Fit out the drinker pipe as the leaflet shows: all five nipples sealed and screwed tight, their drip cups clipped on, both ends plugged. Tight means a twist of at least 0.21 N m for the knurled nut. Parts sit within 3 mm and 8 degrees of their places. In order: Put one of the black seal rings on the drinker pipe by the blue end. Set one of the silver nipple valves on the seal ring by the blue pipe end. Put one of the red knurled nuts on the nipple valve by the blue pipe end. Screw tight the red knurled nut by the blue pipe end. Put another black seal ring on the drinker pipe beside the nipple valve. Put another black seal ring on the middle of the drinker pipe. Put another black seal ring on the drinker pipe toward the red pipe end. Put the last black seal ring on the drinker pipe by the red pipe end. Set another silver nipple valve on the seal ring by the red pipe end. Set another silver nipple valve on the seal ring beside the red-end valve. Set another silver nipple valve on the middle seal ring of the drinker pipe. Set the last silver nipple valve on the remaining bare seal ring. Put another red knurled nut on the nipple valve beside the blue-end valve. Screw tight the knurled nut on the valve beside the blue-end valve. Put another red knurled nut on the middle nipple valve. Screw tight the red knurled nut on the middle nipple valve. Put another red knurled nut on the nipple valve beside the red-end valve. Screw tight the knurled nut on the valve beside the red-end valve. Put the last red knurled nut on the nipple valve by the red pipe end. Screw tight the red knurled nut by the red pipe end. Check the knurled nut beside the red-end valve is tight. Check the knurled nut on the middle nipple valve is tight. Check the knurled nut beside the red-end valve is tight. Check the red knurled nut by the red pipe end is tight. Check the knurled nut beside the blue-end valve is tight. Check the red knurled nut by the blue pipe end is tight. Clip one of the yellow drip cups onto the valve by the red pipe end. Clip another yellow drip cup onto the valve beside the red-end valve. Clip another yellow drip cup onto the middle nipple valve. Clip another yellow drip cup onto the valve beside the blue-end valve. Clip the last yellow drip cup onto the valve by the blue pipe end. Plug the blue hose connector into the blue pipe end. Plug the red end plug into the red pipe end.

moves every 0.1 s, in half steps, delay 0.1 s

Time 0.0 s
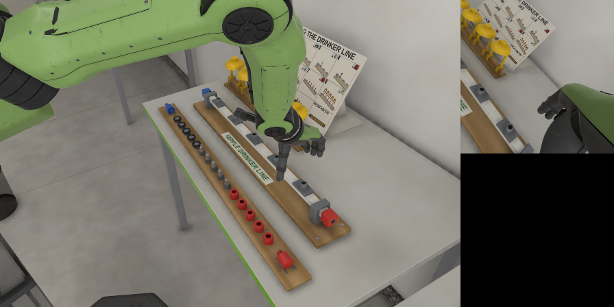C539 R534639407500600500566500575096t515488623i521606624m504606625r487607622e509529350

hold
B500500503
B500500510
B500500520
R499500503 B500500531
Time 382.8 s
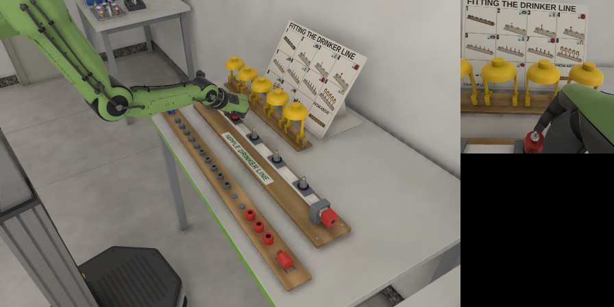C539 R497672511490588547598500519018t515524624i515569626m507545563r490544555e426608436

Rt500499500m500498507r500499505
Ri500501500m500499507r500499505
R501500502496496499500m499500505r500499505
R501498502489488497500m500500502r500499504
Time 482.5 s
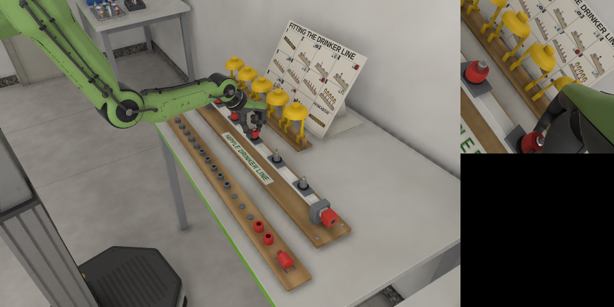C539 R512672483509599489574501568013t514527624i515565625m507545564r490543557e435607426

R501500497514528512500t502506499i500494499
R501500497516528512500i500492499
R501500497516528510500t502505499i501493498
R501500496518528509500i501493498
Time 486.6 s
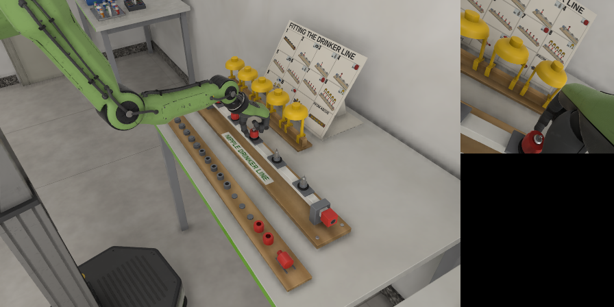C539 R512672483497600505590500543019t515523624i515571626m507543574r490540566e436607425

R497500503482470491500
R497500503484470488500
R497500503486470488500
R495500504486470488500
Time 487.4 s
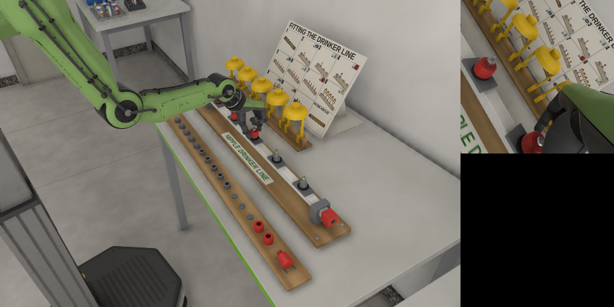C539 R512671483517597485564501577019t515523624i515571626m507543574r490540566e434608426

R494502500488472481500
R494502500488472481500
R496502501490474480500
R496502501491474478500
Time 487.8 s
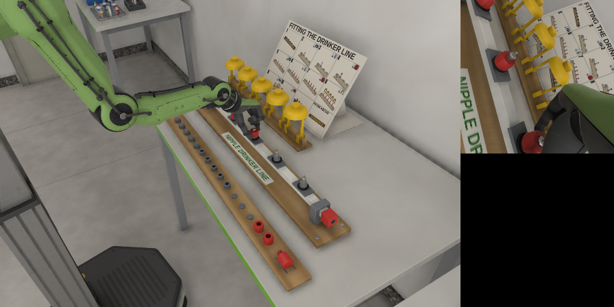C539 R512671483533592481548501588019t515523624i515571626m507543574r490540566e431609425

R494504500491476478500
R496502499491478478500
R496502499494482481500
R498502501496490489500
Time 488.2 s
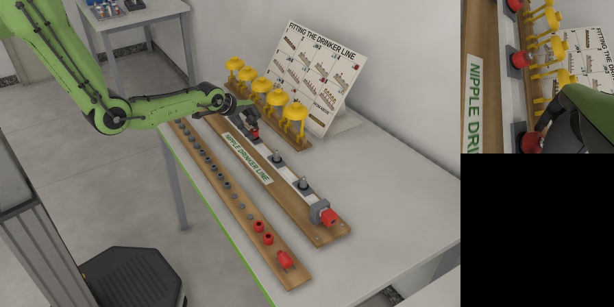C539 R512672483550585483532500595019t515523624i515571626m507543574r490540566e427610424

R498500501499496496500
hold
R500500500
Rt500504500i500494499
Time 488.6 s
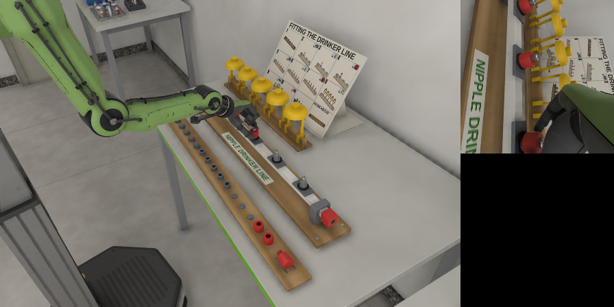C539 R511672483556582484527501596019t515523624i515571626m507543574r490540566e426610423

Ri500493499
Rt500504500i500494500
Rt500504500i500501500
Rt500503499i501497499
Rt500508498i501491497m500500498r500500498
Rt501512497i502485496m500500497r500500497
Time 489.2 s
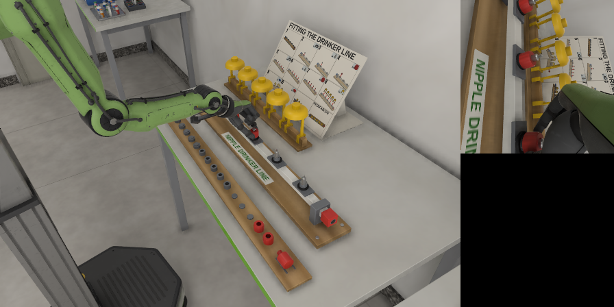C539 R512672483556582484527500596013t515527624i515567625m507543574r490540566e426610423

Rt501512497m500500497
Rt501513497m500500497r500500497
R500500500502506508500m500500497r500500497
R502498499505514515500m500500497
R504498499506520521500m500500497r500501497
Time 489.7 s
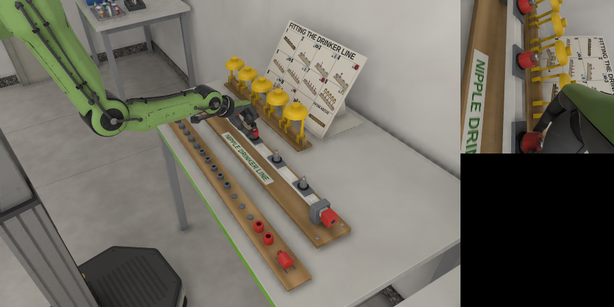C539 R512672483554583483529500596012t515528624i516565625m507543569r490540561e426610423

R504498501508522520500
R504498501508524520500m500500497r500501497
R504498499510526520500
R506500498510526520500
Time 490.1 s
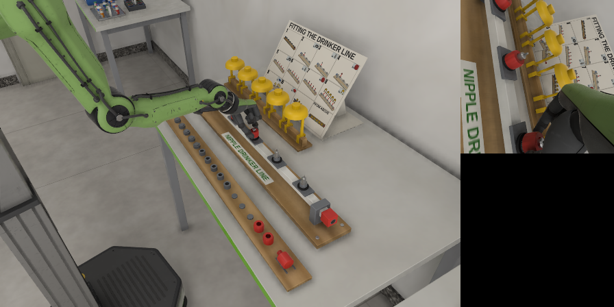C539 R512672483539590482543500590012t515528624i516565625m507543566r490541558e430609425

R506500498510526520500t502513496m500501498r500501499
R504500499512526517500
R504500499512528517500
R504500499514528517500
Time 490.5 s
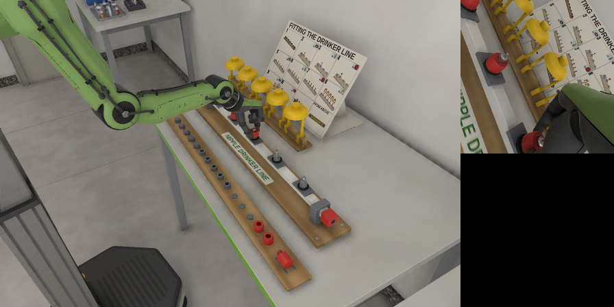C539 R512672483523596483559500581012t515528624i515565625m507544563r490542556e433608426

R504498499513528515500
R504498499512528513500
R504500499514528512500
R503500497514528512500
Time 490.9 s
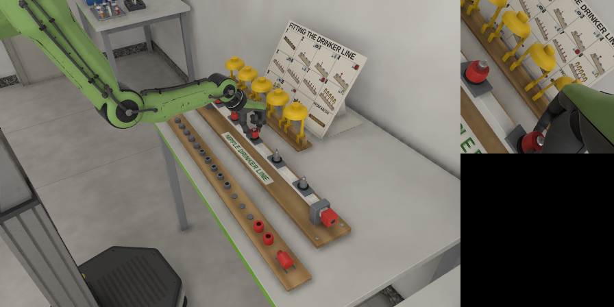C539 R512672483509599489573500568012t515528624i515565625m507544563r490542556e435607426

R501500497516528512500
R501500497516528510500
R501500497516528510500
R501500497518528509500
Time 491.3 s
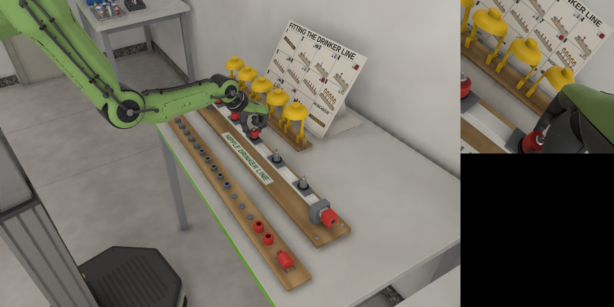C539 R512672483500600499586500552012t515528624i516565625m507544563r490542556e436607425

R501500497518528509500t503513497m500501500r500501499
R501500496519528507500
R501500496519526507500
R501500497519526507500
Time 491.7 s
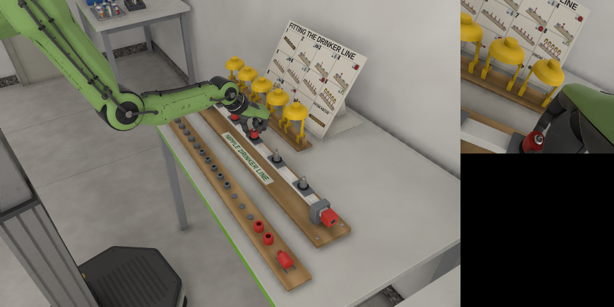C539 R512672483495599512594500534012t515528624i516565625m507545563r490543556e435607424

R501500497521526506500
R499500496522526504500
R499500496524524503500
R499500496523524501500
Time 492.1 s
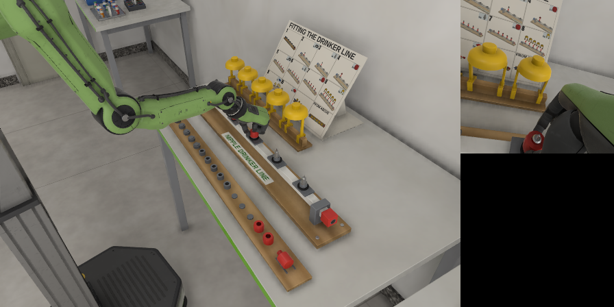C539 R512672483495596527599501516012t515528624i516565625m507545563r490543555e434608421

R499500498523522501500
R499502498523518499500
R499500498519514500500
R499500498511508501500
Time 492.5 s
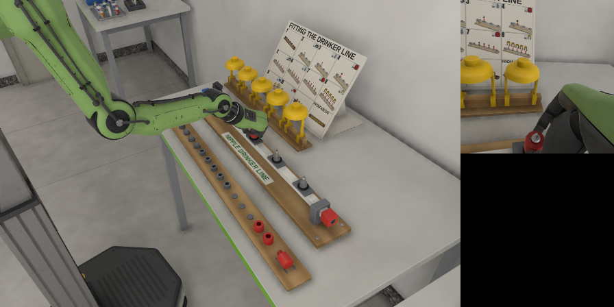C539 R512672483500590543600500501012t515528624i516565625m507545563r490543555e431609418

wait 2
R500500500500500500500t503510498i501491498
Rt501503499i500497499
Rt500499500i500501500
Rt500498500i500502500
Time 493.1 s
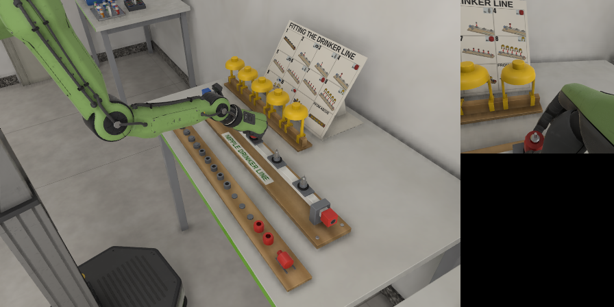C539 R512672482501588548600500497014t515527624i515565625m507545563r490543555e430609417

Rt500497500i500503500
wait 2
Rt500499500i500501500m500499505r500498504
Ri500502500m500499506r500497506
R501498502492492500500m499500506r500497507
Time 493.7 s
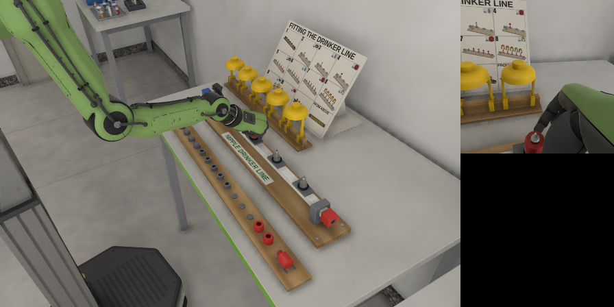C539 R512672483501588548600500497018t515524624i515569625m507544566r490542558e430609417

R501498504481484500500m499500506r500499506
R502496506475478499500m500499504r500500504
R502498506474476498500m500499504r500500503
R500496506476476497500m500500502
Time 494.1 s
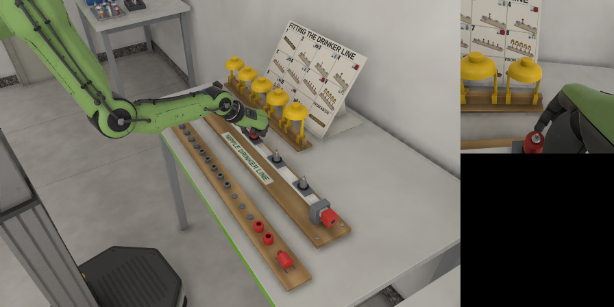C539 R512672483497593535600500508019t515523624i515571625m506544573r490540565e432609419

R499498504476474497500
R499498504475472495500
R499500504477472494500
R499498504479472494500
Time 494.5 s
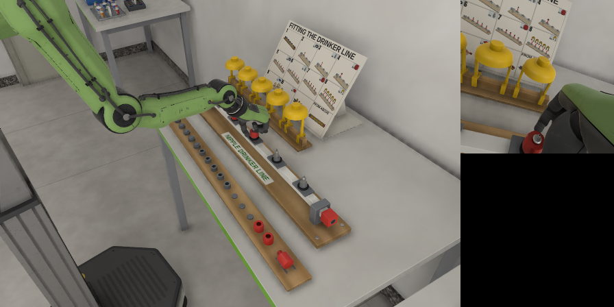C539 R512672483495598518596500527019t515523624i515571625m506544574r490540566e434608422

R499498504479472494500
R497500505481470491500
R497500503482470491500
R497500503482472491500
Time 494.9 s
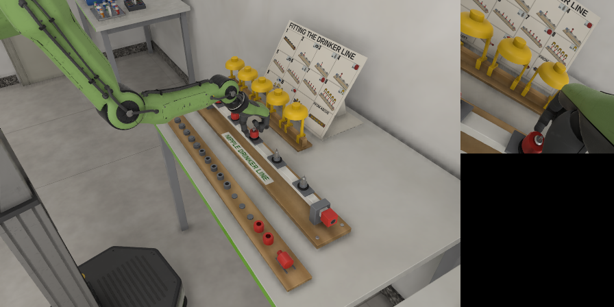C539 R512672483498600503589500546019t515523624i515571625m506544574r490540566e436607425

R499500503482472491500
R499502503484470488500
R497502503485470486500
R495500504485470486500
